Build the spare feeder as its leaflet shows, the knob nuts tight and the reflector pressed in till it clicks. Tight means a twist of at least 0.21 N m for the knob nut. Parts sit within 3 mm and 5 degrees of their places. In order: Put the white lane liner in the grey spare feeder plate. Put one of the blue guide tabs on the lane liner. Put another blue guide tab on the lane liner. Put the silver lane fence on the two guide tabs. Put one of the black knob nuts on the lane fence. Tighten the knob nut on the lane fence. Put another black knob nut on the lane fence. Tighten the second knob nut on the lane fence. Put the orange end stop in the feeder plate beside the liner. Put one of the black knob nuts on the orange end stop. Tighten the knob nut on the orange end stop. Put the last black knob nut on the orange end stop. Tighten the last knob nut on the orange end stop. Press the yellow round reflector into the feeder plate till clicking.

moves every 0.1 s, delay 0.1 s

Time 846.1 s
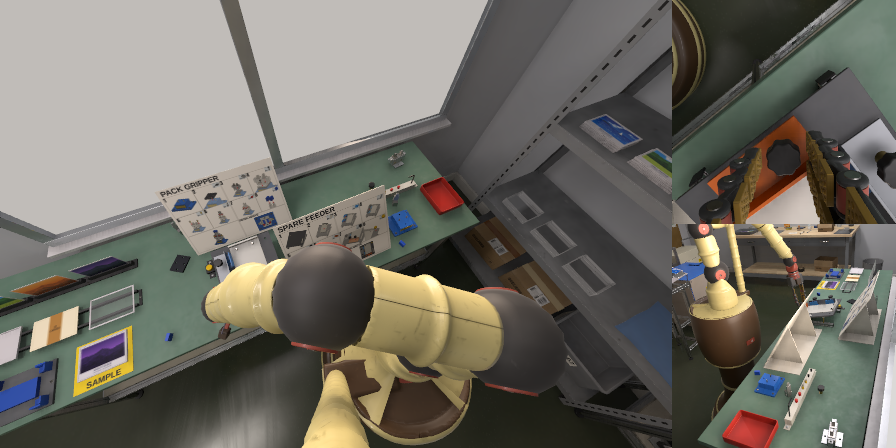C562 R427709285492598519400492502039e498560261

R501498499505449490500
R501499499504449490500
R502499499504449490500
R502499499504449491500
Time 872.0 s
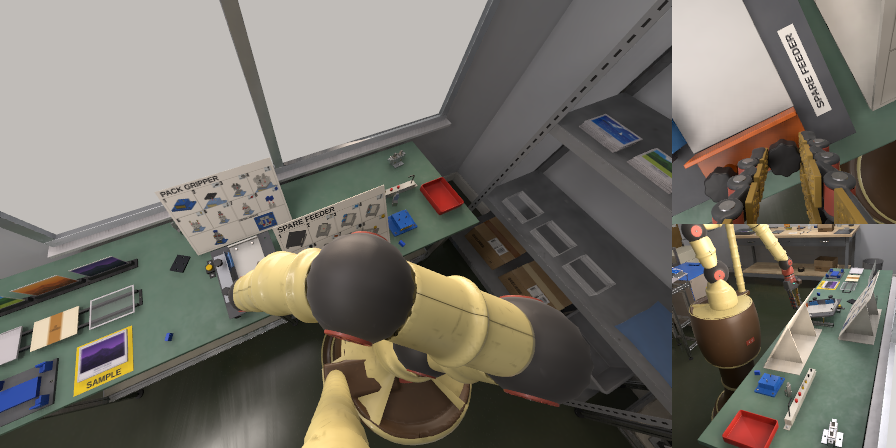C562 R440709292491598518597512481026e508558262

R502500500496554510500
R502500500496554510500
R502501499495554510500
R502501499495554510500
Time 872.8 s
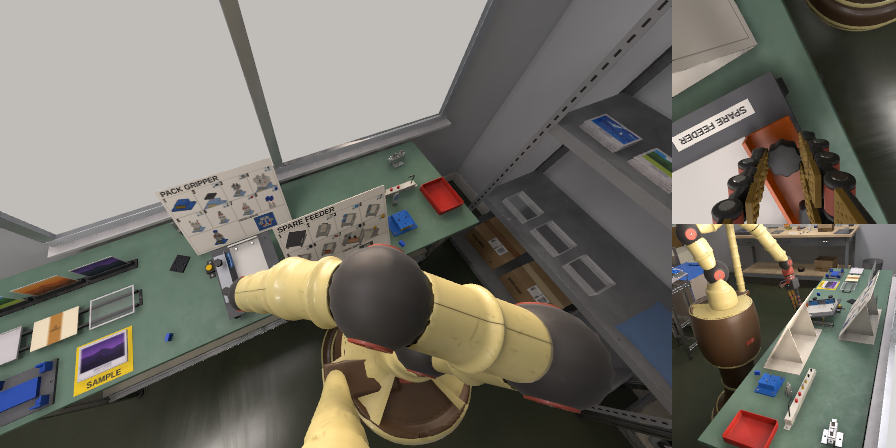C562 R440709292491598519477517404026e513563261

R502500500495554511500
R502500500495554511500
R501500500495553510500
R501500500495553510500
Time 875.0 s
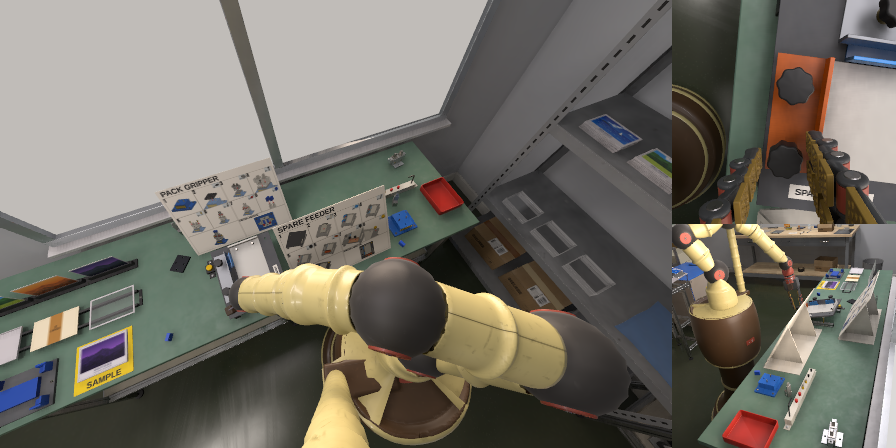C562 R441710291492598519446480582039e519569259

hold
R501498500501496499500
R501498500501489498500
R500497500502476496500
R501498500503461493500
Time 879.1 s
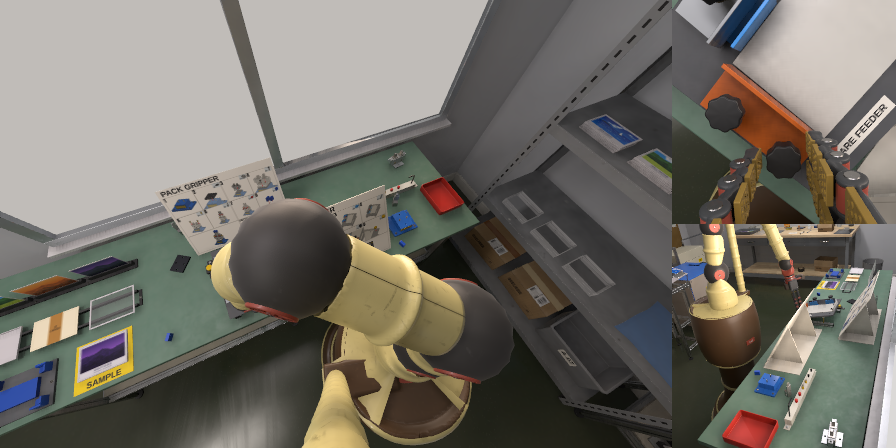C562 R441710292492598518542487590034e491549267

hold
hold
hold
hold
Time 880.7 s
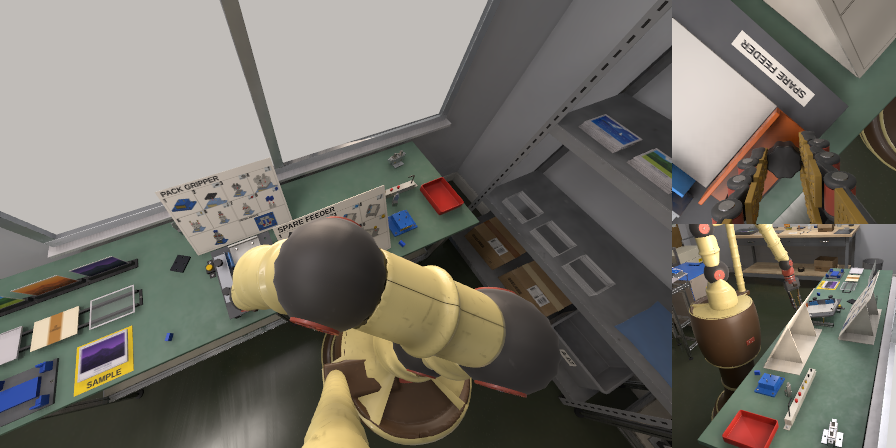C562 R441710292491598518582518445027e502555264

R502498499495554510500
R502498499495553510500
R502498499495553510500
R501498499495553510500
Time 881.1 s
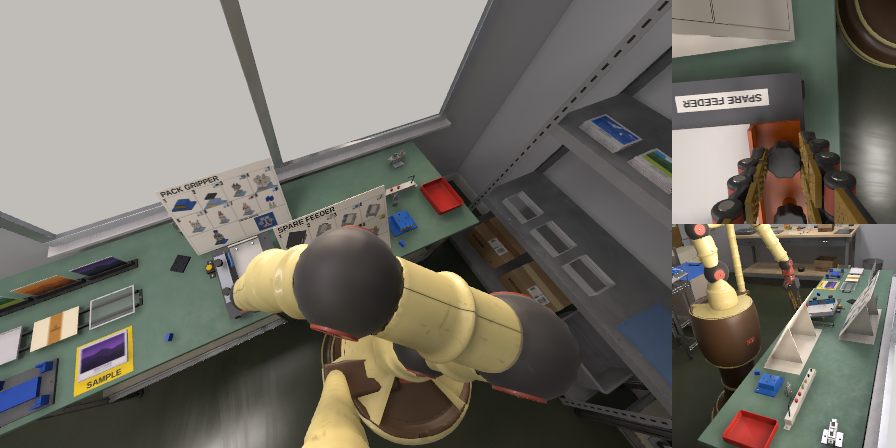C562 R441710292491598519516520403027e506557263

R501498499495553510500
R501498499495553510500
R501498499495553510500e500503500
R501498499495553510500
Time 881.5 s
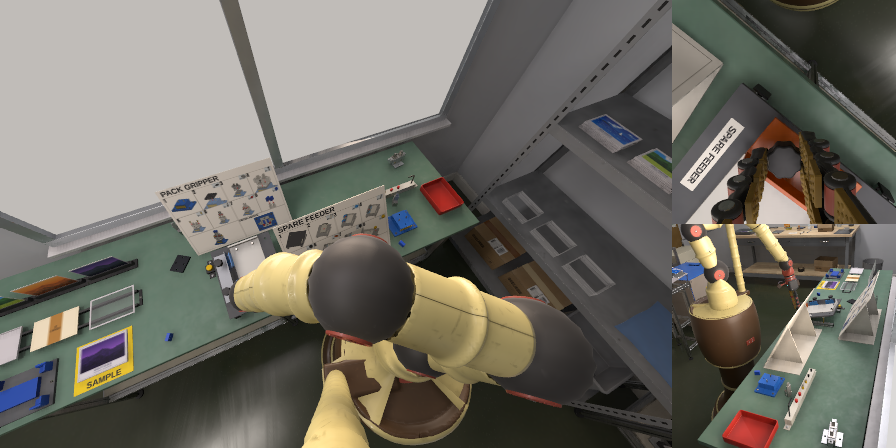C562 R441710292491598519441511420027e508560262

R501498499496554510500
R501498499496554511500
R501498500496553511500
R501498500496553510500
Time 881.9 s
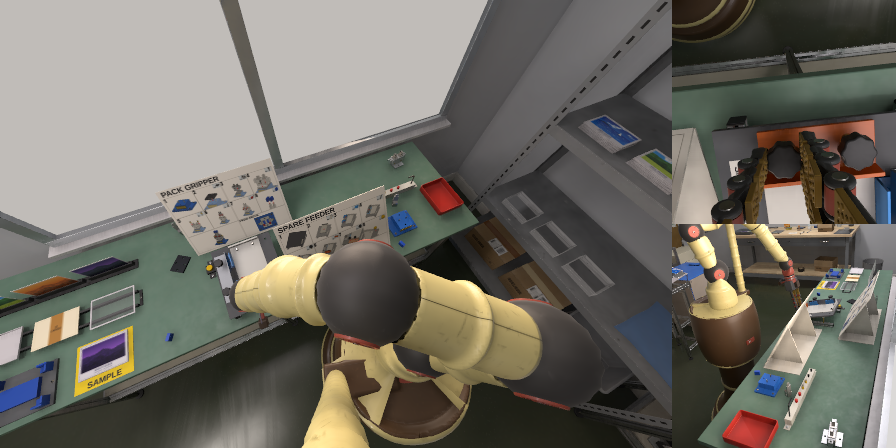C562 R441711292492598519401495485027e511563261

R501498500496553510500
R501498500496553510500
R501498500496549510500
R501498500497541508500
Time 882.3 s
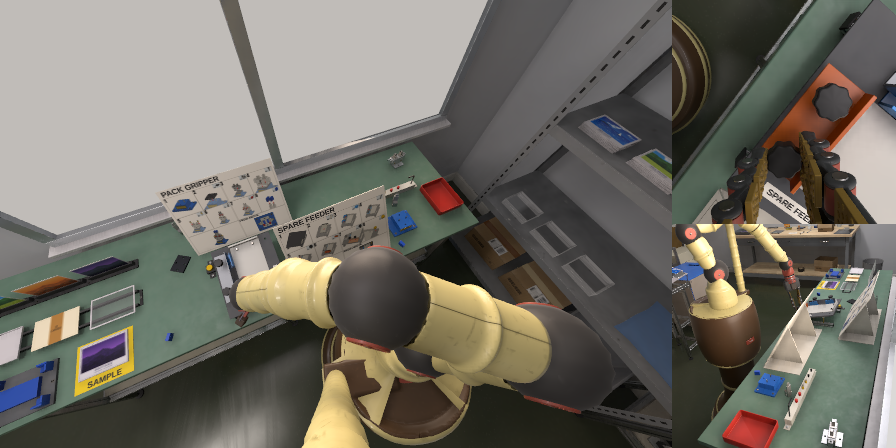C562 R441711292492598519421482558027e514565261

R500498500498528505500
R501498500499513502500
hold
R501498500500500500500
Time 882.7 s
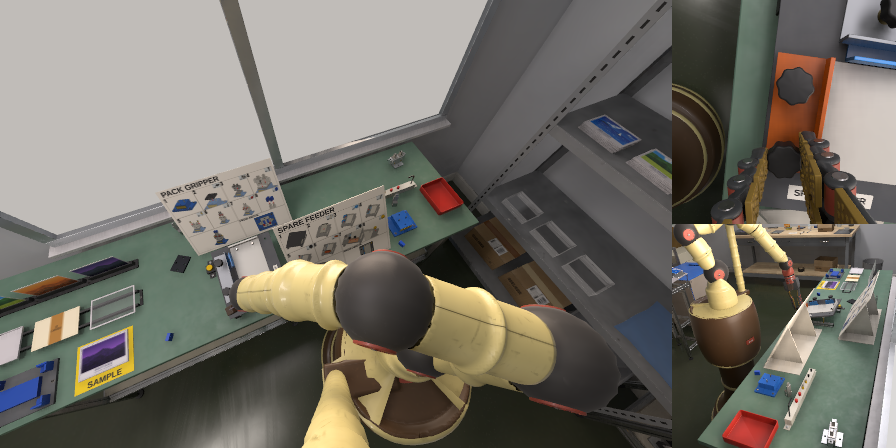C562 R441711292492598519446480582027e515566261

hold
R501498500500500500514
R501498500500499500511
hold
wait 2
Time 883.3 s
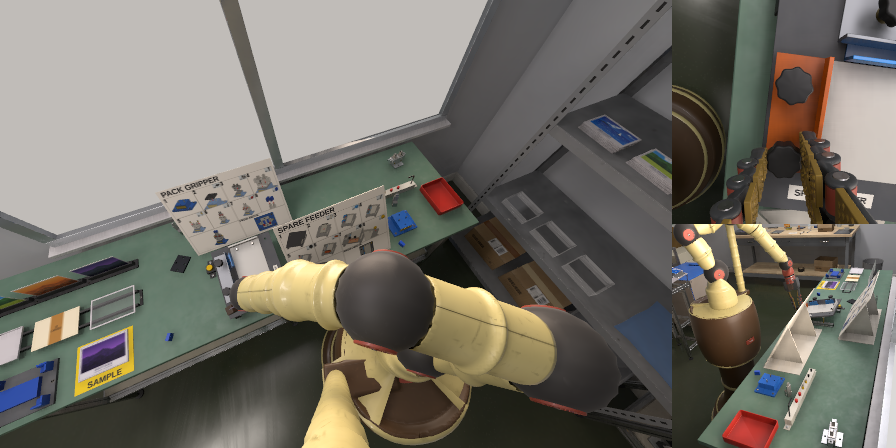C562 R441711292492598519446480582033e515566261

R501498499
hold
hold
R501498499501496499500
R501497499501489498500
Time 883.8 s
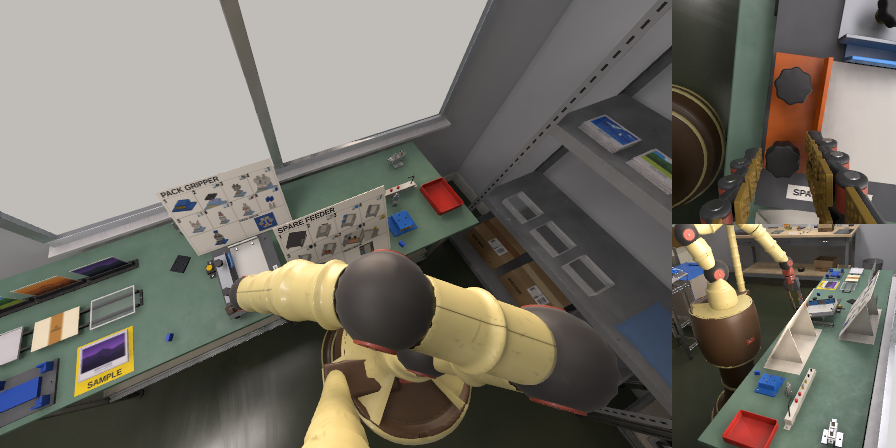C562 R440711292492598519445480581038e515566260

R501497499502476496500
R501497499503462493500
R502498499504452491500
R501499500505449490500
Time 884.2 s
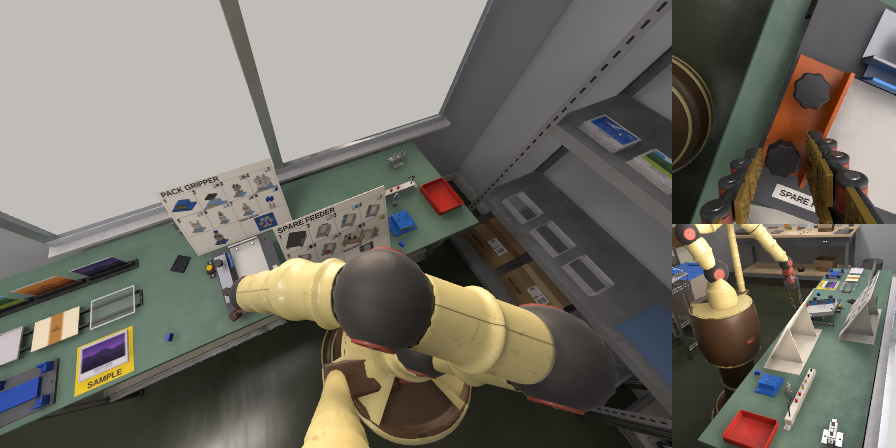C562 R440710292492598519415483551038e513564261

R501499500505449490500
R501499499505449490500
R502498499504449490500
R501498499504449490500
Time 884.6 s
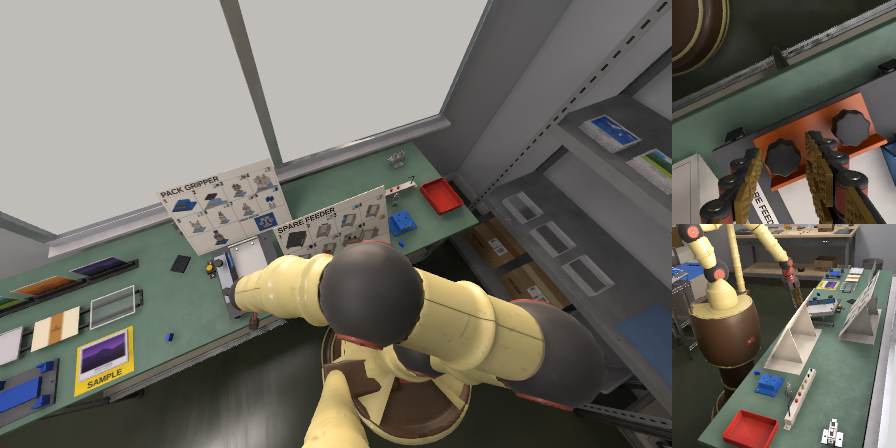C562 R441710292492598520403496478038e509561262

R501498499504449490500
R501499499505449490500
R501498499505449491500
R501498499504449490500
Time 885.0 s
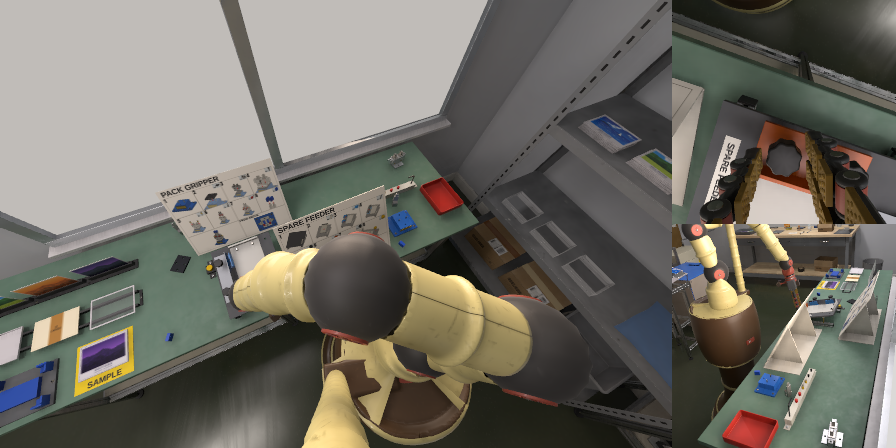C562 R441710292492598520444512418038e505558263

R501498499504449490500
R500499499505449490500
R501499499505448491500
R501498499504448490500
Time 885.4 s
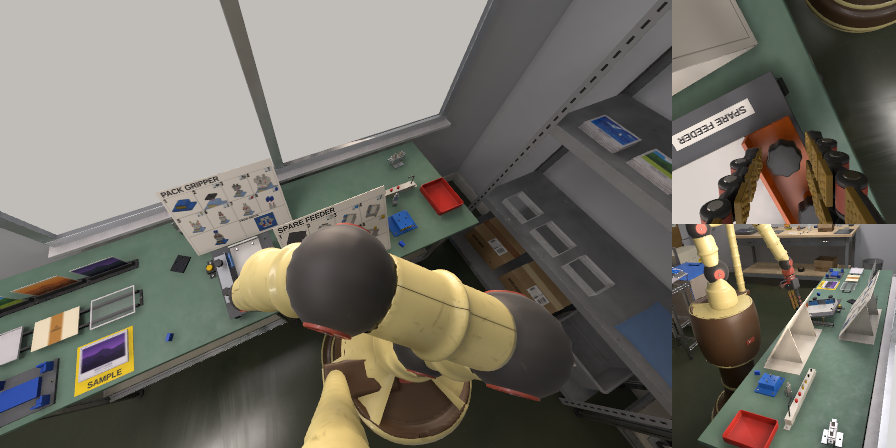C562 R441710291491598519517520404038e501555264

R502498500504449490500
R501498500505449490500
R501499500505449490500
R500498499505449491500
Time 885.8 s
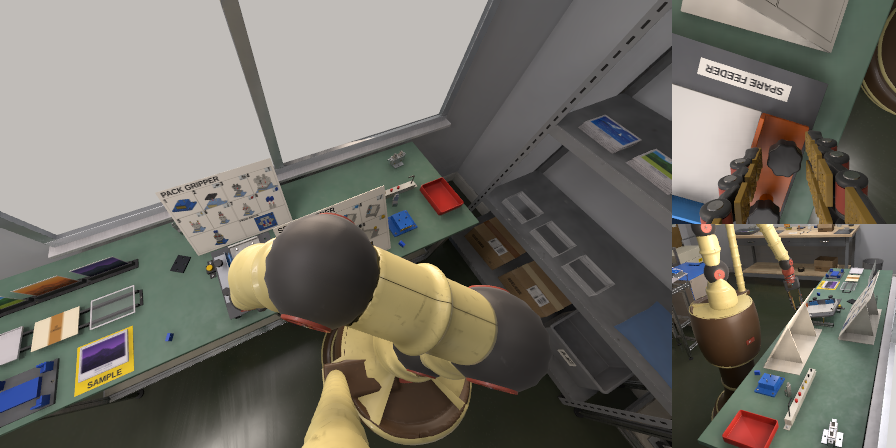C562 R441710292491598519581518444038e496552265

R501499499504449491500
R502498499504449490500
R502498499505449490500
R501499499505449490500
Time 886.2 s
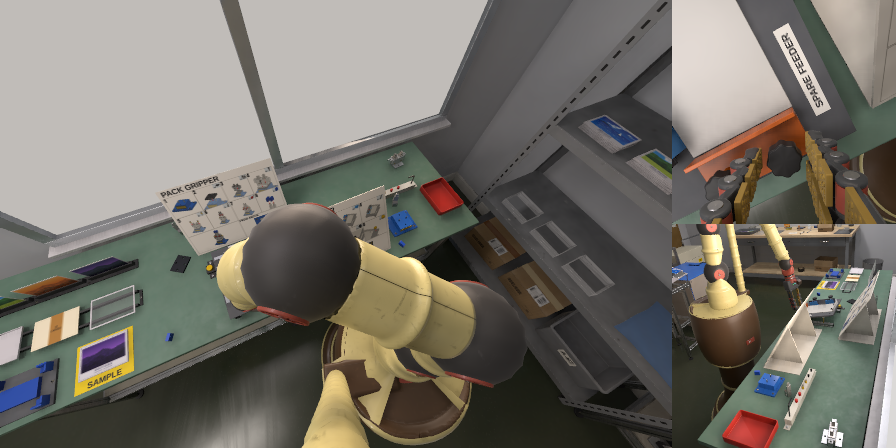C562 R441710292492598518599505516038e492549266

R501499499504449490500
R501498499504449490500
R501499500504456492500
R501500500503469495500
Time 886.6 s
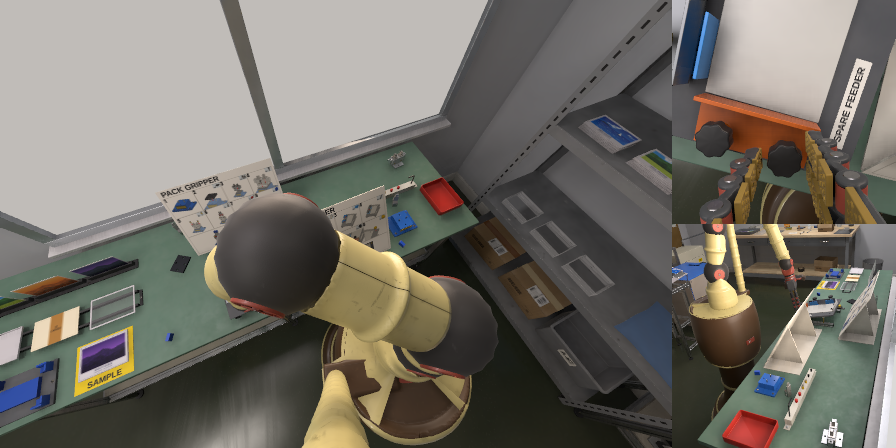C562 R441710292492598518562490578038e488547268

R501500499502483497500
R502500499501493499500
R501499499500498500500
hold
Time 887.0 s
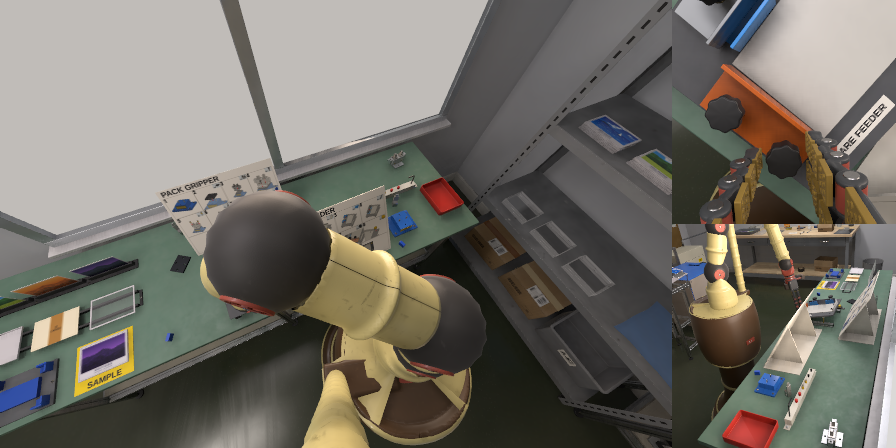C562 R441711292492598519542486590038e487547268

R501498499500501500479
hold
R501498499500500500500
hold
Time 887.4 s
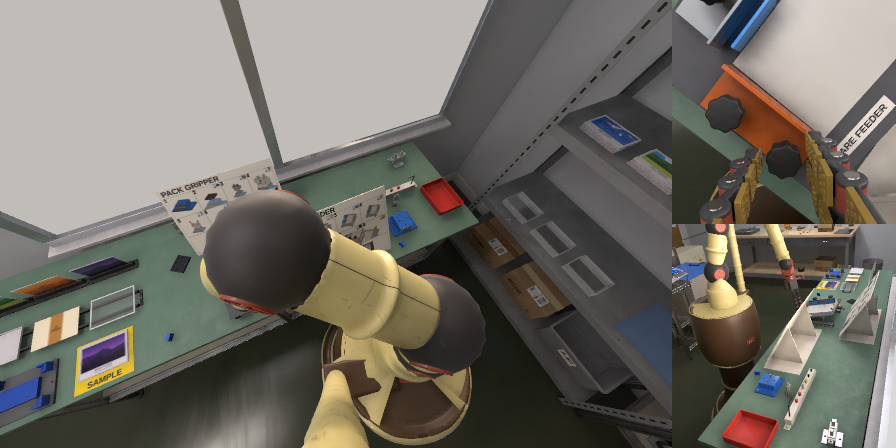C562 R441710292492598518542486590036e487547268

hold
R501499500
hold
hold
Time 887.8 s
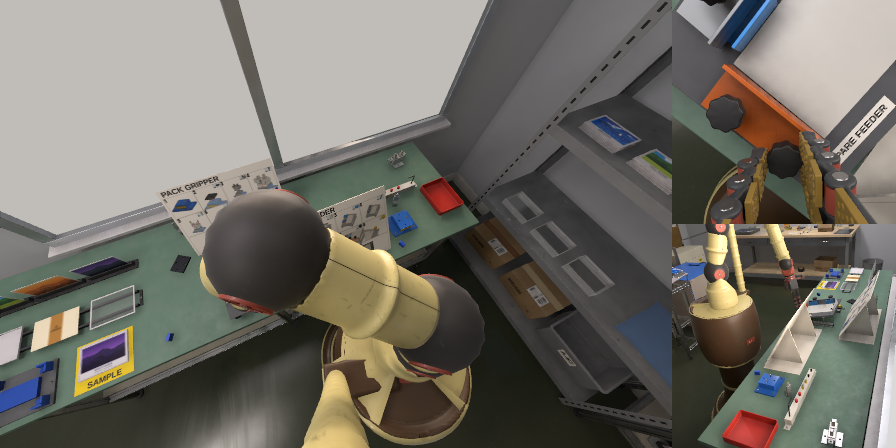C562 R441710292492598518542487590027e486547268

R501499500500507502500
R501499500499520504500
R501499499497534507500
R501499499496546509500
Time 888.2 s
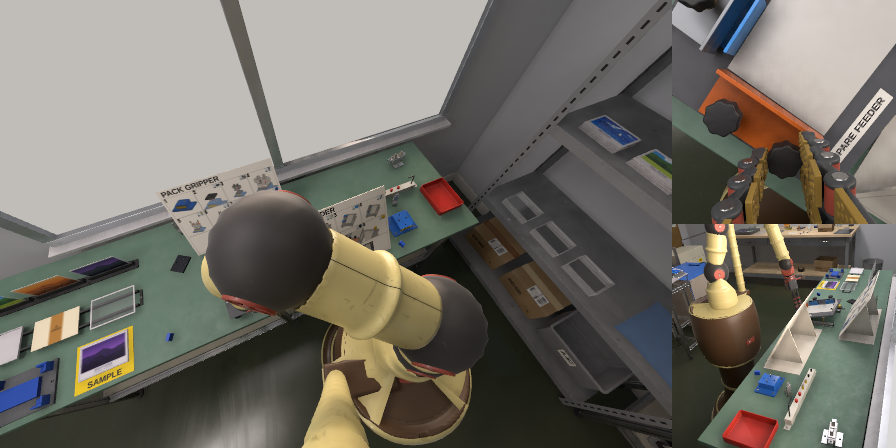C562 R441710292492598518559490580027e488547268

R501499499496551510500
R501499499496553510500
R501499499495553510500
R501499499495553510500
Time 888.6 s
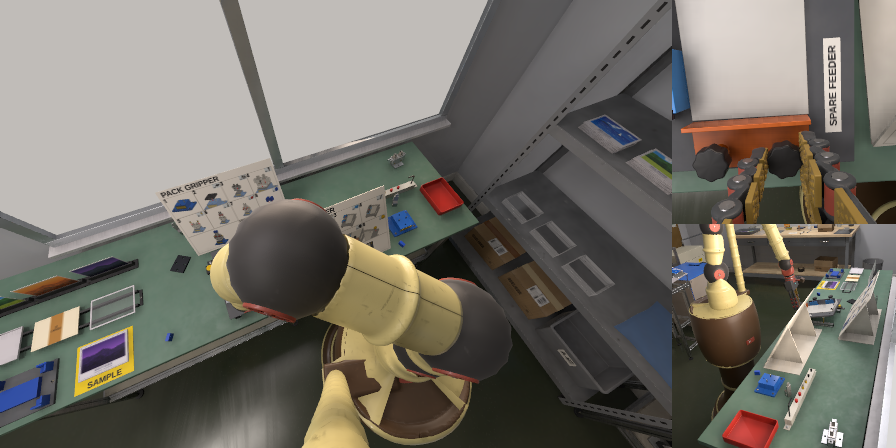C562 R440710292492598518598505519027e492550266

R501499499495553510500
R501499498495553510500
R501499498495553510500
R500499498495553510500
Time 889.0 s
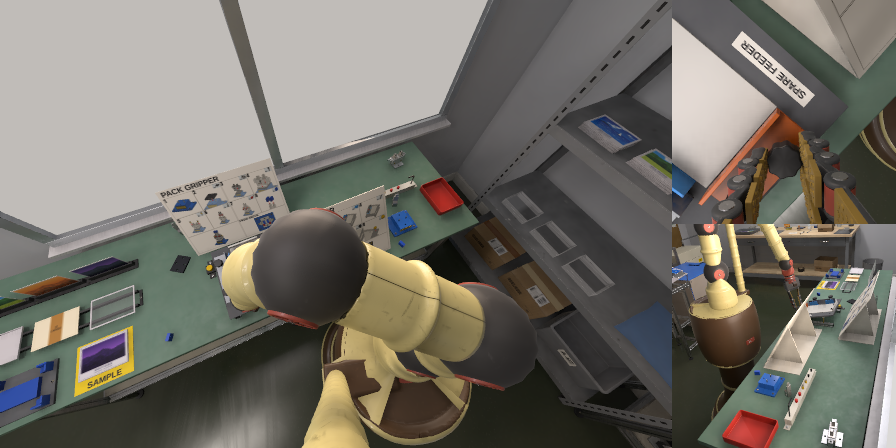C562 R441710292491598519581518445027e497552265

R500499498495553510500
R500499498495553510500
R500499499495553511500
R500499499495553511500
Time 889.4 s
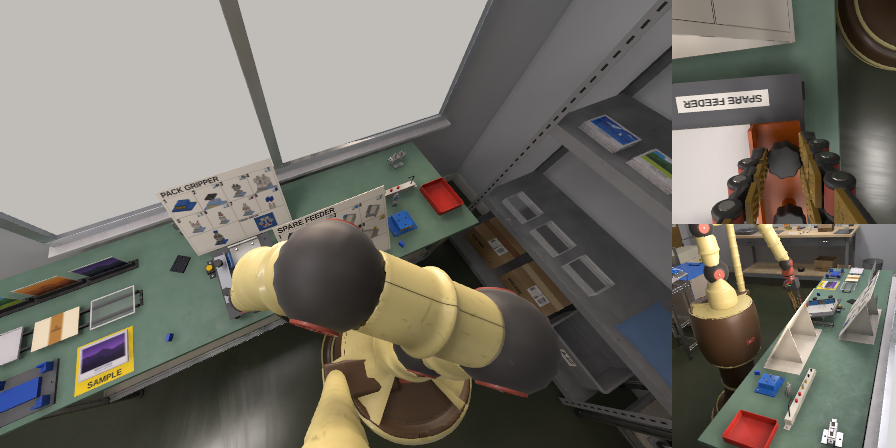C562 R441711292492598519506520402027e501555264

R500499499495553511500
R500499499496553511500
R500498499496553511500
R500498499496553511500
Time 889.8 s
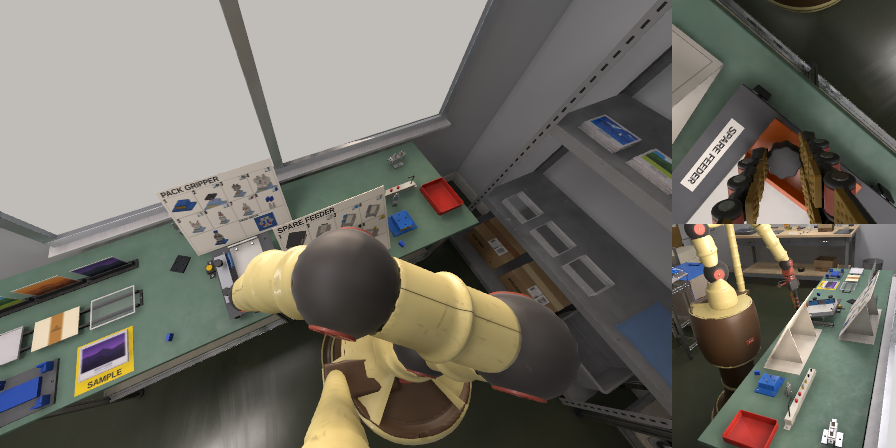C562 R441711292492598519441511420027e505558263

R500498499496553511500
R500498499496553511500
R500498500496553511500
R500499500495553511500
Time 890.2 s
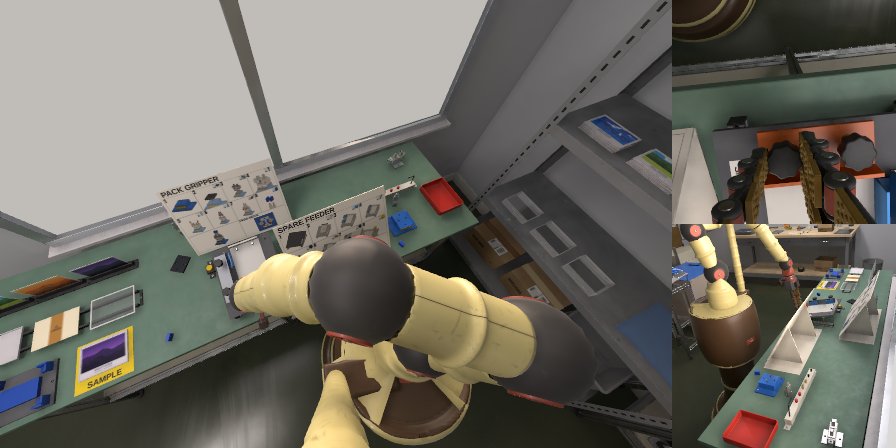C562 R441711292492598520401495485027e509561262

R500499500495553511500
R500499500496553510500
R501499500496549509500
R501499500497542508500
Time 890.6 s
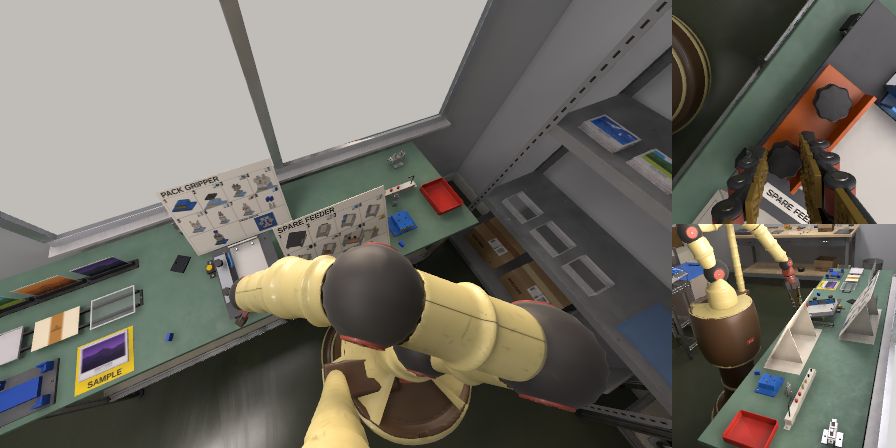C562 R440711292492598519420482558027e512564261

R501499500498529506500
R502499500499513503500
hold
hold
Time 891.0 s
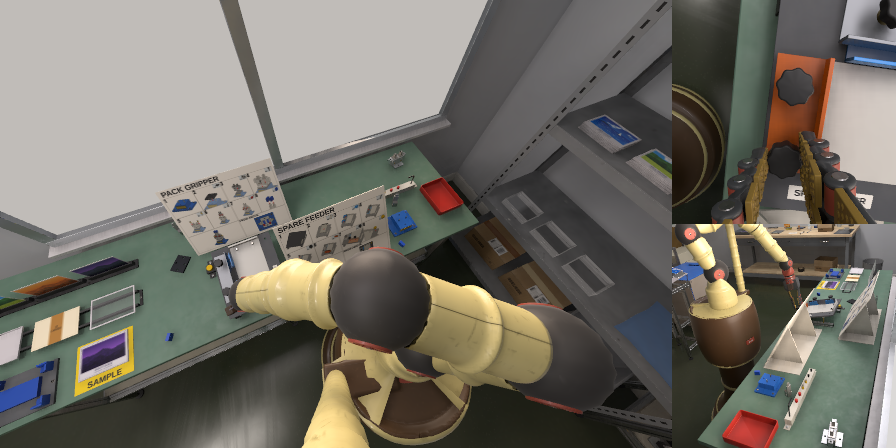C562 R440711292492598519446480582027e513565261

R502499500500500500514
R502499500500500500511
hold
hold
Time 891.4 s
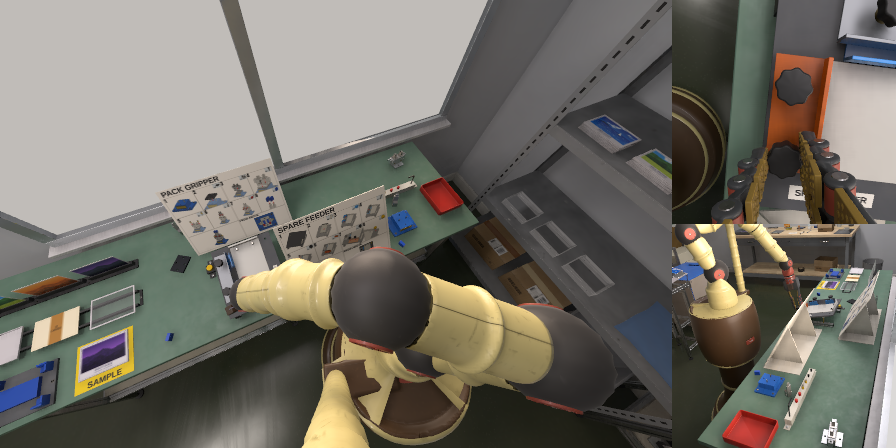C562 R441711292492598519446480582027e514565261

hold
hold
hold
hold
R500498499501495499500
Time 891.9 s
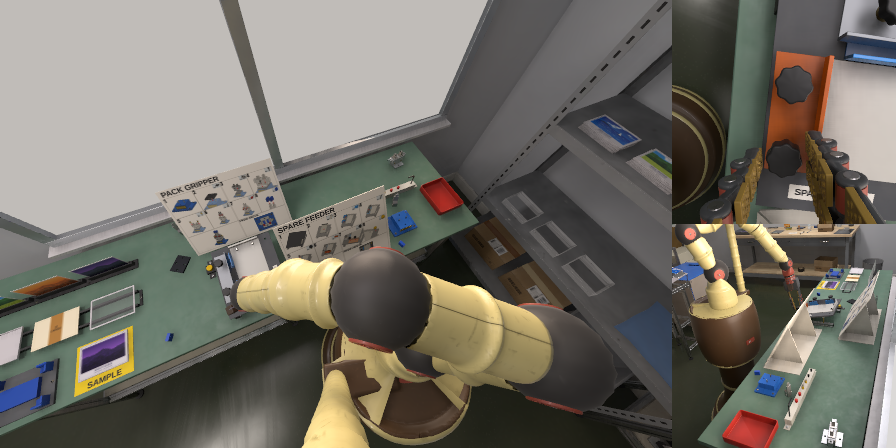C562 R441711292492598519446480582038e513565261

R500497499501488498500
R501496499502476496500
R501497499503462493500
R502498499504452490500
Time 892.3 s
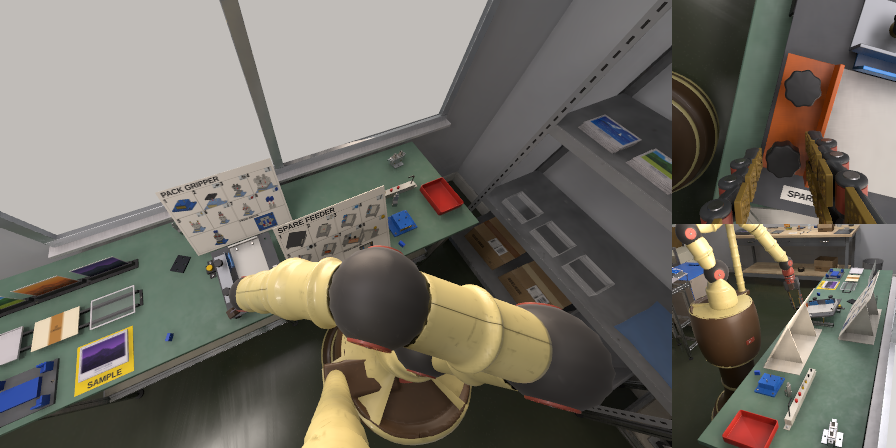C562 R441710292492598519426481565038e512563261

R501498499505449490500
R501498499505449490500
R501498499504449490500
R502498499504449490500
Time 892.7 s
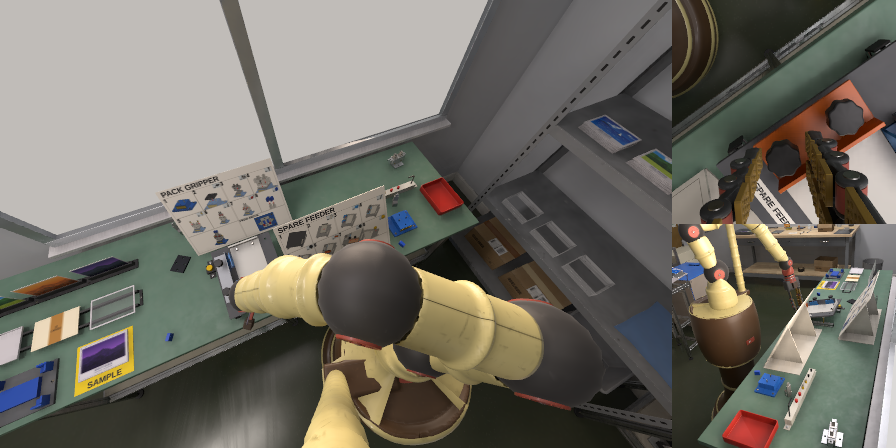C562 R441710292492598520400493496038e508560262

R501498500504449491500
R501499499505449490500
R501499499505449490500
R501499499504449490500e491497502
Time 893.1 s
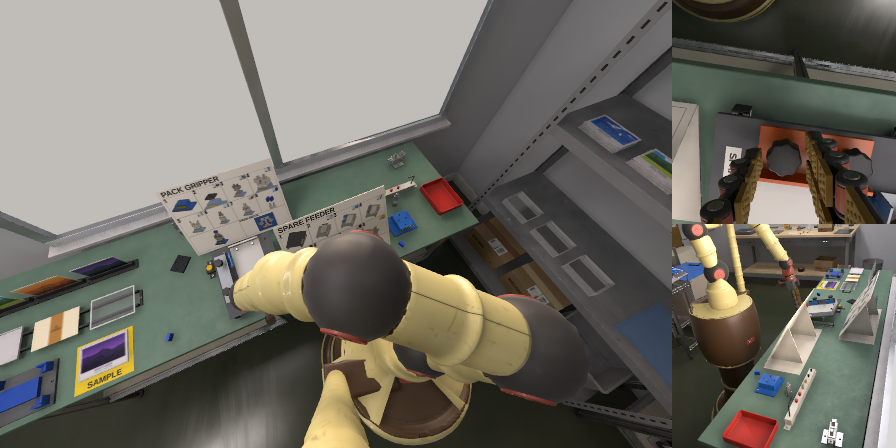C562 R441710291492598520430508429038e505557263

R501499500504449490500
R502499499505449490500
R502499499505448490500
R500498499504449491500
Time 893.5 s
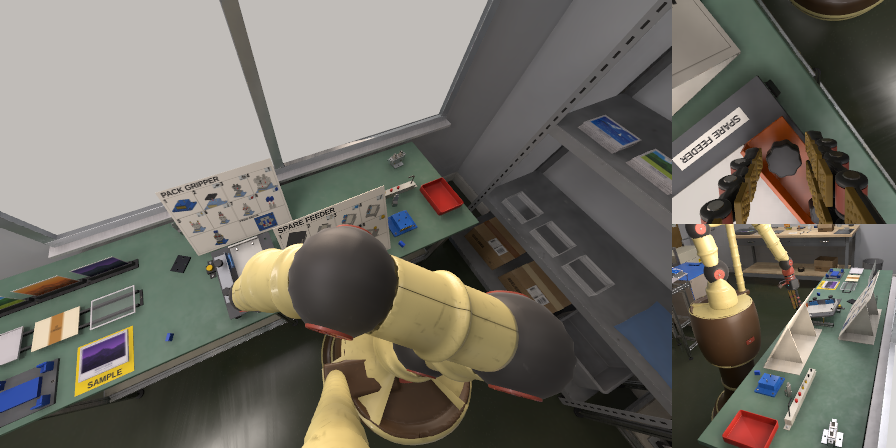C562 R441710291491598519498519402038e501555264

R500498499504449491500
R501499499505449490500
R502499499505449490500
R501498500504449490500
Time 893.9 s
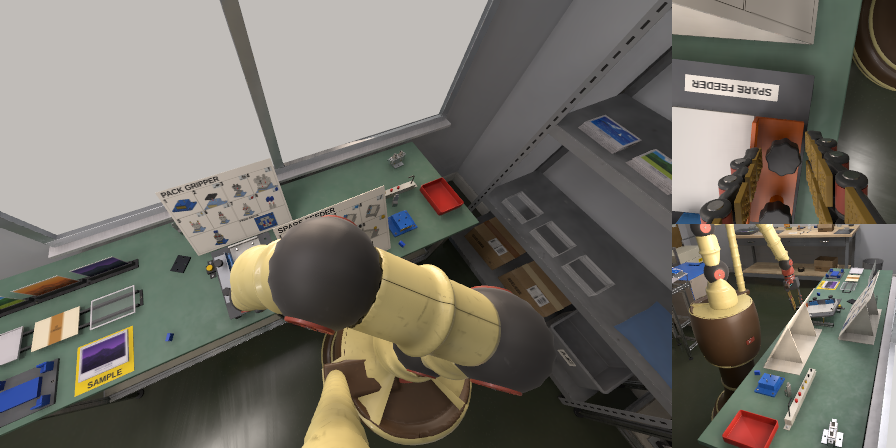C562 R441710291491598519568520430038e497552265

R501498500504449490500
R501498500505449490500
R501499499505449491500
R501499499504449491500
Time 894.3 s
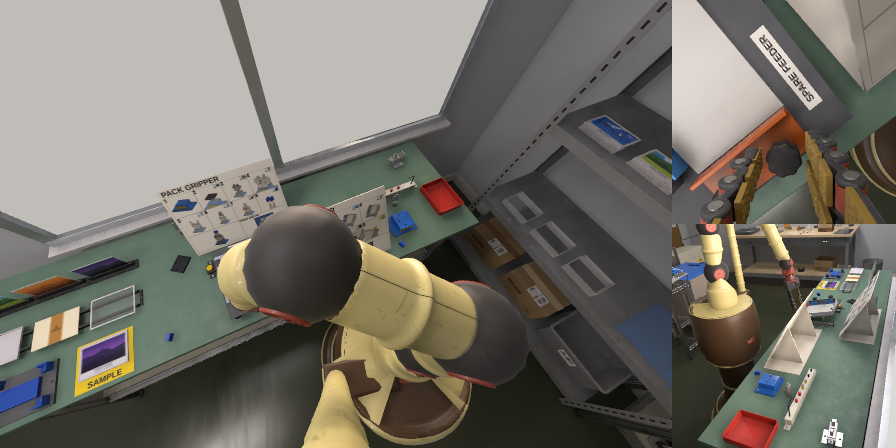C562 R441710292492598518600509497038e492550266

R502499499504449490500
R501498500505449490500
R501498499505449490500
R501499499504456492500
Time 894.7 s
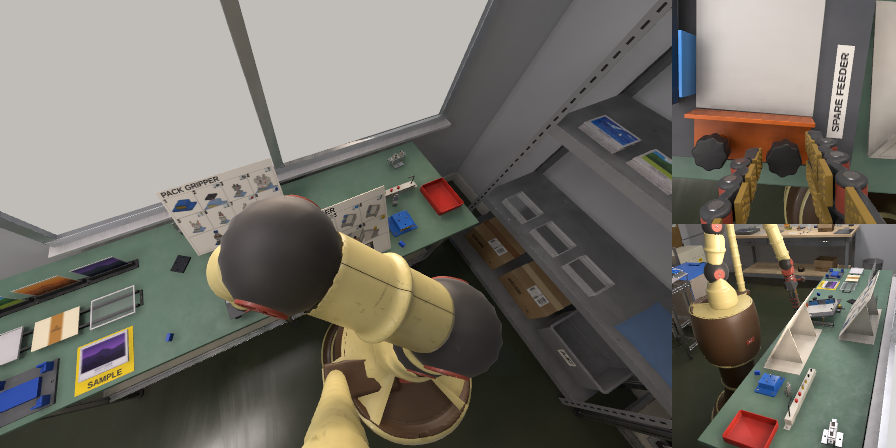C562 R441710292492598518575494566038e488547267

R501500499502468494500
R501500500501482497500
R501499500501493499500
hold
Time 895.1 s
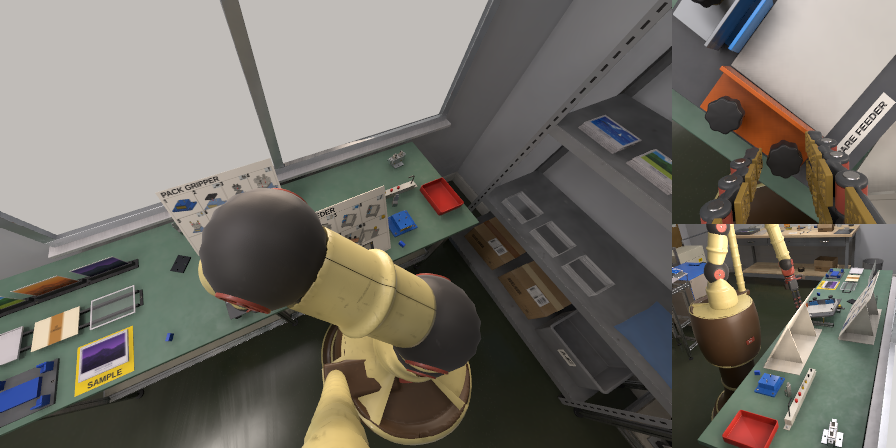C562 R441711292492598518542487590038e486547268

hold
R501499499500501500479
hold
R501499499500500500500
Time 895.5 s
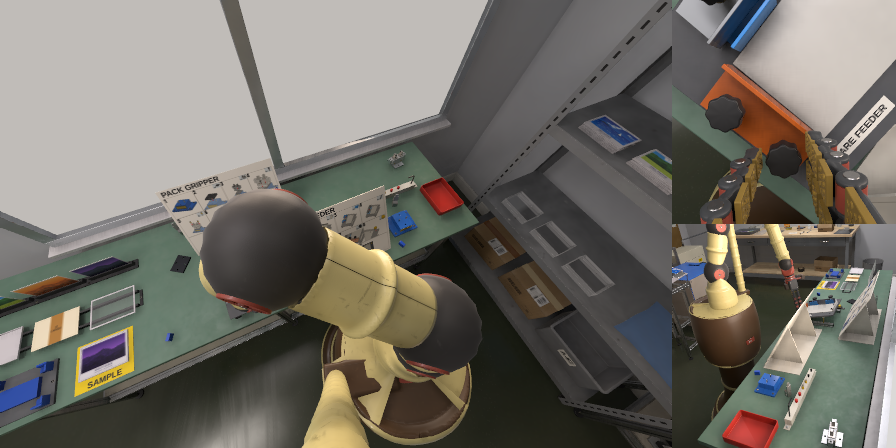C562 R441711292492598518542486590038e486547268

hold
hold
hold
hold
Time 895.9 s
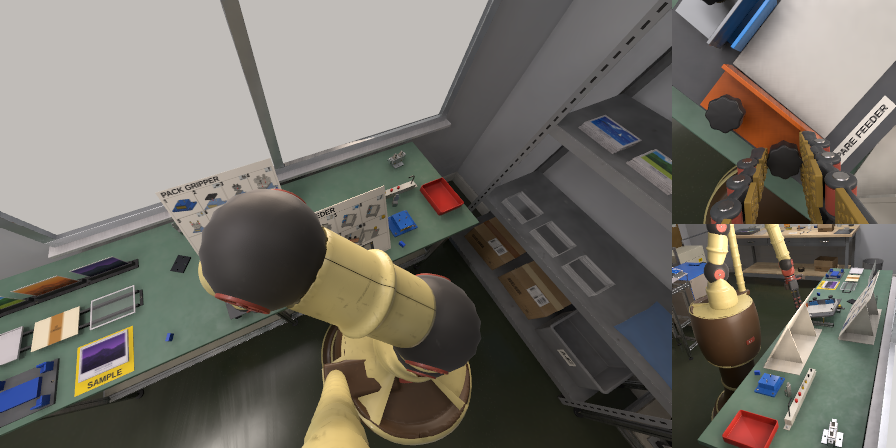C562 R441711292492598518542486590027e486547268

hold
R502498499499507502500
R502498499498520504500
R502498499497534507500
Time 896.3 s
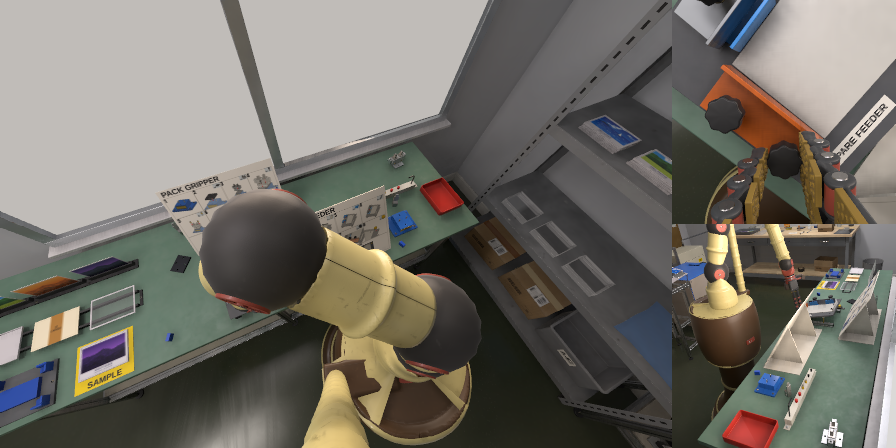C562 R441711292492598518553489584027e487547268

R502498499496545509500
R502498499496551510500
R502497499496553510500
R502497499495553510500
